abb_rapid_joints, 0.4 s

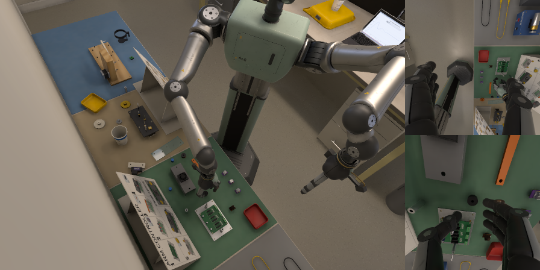R joints 73 6 -94 59 -69 -10 -18, 590 8 924, 4 10 -99, -93 36 0, 39, tips 0 -29 145, 23 27 146, 0 27 146, -23 27 147. L joints 145 35 -144 86 -79 42 -96, 559 369 1326, 0 -1 -100, 77 -63 0, 126, tips 0 76 145, 23 -74 147, 0 -74 147, -23 -74 147. Torso joints 899. Base. Camera 1077 73 2160, -52 -14 -84, -38 92 8
T_ROB_R: MoveAbsJ [72.8,6.3,-94.4,59.5,-69.1,-9.9,-17.7], vmax, fine, tool0;
T_ROB_R: g_MoveTo 38.6;
T_ROB_R: Set_thumb [0.0,-29.1,145.0];
T_ROB_R: Set_index [23.0,27.2,146.4];
T_ROB_R: Set_middle [0.0,27.2,146.4];
T_ROB_R: Set_ring [-23.0,27.3,146.7];
T_ROB_L: MoveAbsJ [144.6,35.5,-144.0,85.7,-78.6,42.5,-95.5], vmax, fine, tool0;
T_ROB_L: g_MoveTo 126.1;
T_ROB_L: Set_thumb [0.0,75.7,144.9];
T_ROB_L: Set_index [23.0,-74.1,146.5];
T_ROB_L: Set_middle [0.0,-74.1,146.5];
T_ROB_L: Set_ring [-23.0,-74.1,146.5];
Set_torso [898.5];
Set_base [0.0,0.0,0.0];

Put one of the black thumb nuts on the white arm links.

T_ROB_R: MoveAbsJ [72.3,5.9,-94.8,59.0,-68.3,-10.5,-17.9], vmax, fine, tool0;
T_ROB_R: g_MoveTo 37.9;
T_ROB_R: Set_thumb [0.0,-28.7,145.1];
T_ROB_R: Set_index [23.0,27.4,146.0];
T_ROB_R: Set_middle [0.0,26.5,146.8];
T_ROB_R: Set_ring [-23.0,27.4,146.6];
T_ROB_L: MoveAbsJ [144.5,35.5,-144.1,85.5,-78.6,42.5,-95.7], vmax, fine, tool0;
